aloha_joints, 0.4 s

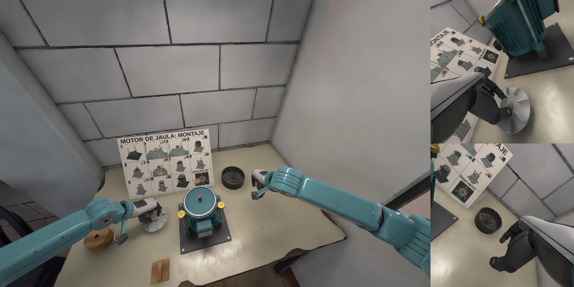R joints 45 46 -61 116 25 -74 59, 469 -186 904, 0 0 -100, 100 8 0, 23, tips 15 20 124, 15 73 125, 6 44 74. L joints 24 56 -50 105 50 -39 2, 417 244 811, 0 0 -100, -77 64 0, 7, tips 15 -33 124, 19 -64 125, 6 -44 64. Torso joints 362. Base. Camera 136 -3 1429, 77 -3 -63, -4 -100 0
[0.421, 0.980, -0.880, 1.833, 0.875, -0.674, 0.027, 0.07, 0.015, -0.033, 0.124, 0.019, -0.064, 0.125, 0.006, -0.044, 0.064, 0.778, 0.801, -1.070, 2.026, 0.432, -1.286, 1.022, 0.24, 0.015, 0.020, 0.124, 0.015, 0.073, 0.125, 0.006, 0.044, 0.074, 0.362, 0.000, 0.000, 0.000]

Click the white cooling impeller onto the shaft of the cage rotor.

[0.482, 1.019, -0.798, 2.075, 0.831, -0.912, 0.236, 0.00, 0.018, -0.055, 0.115, 0.020, -0.040, 0.116, 0.006, -0.044, 0.063, 0.777, 0.801, -1.070, 2.026, 0.432, -1.286, 1.022, 0.24, 0.015, 0.020, 0.124, 0.015, 0.073, 0.125, 0.006, 0.044, 0.074, 0.362, 0.000, 0.000, 0.000]
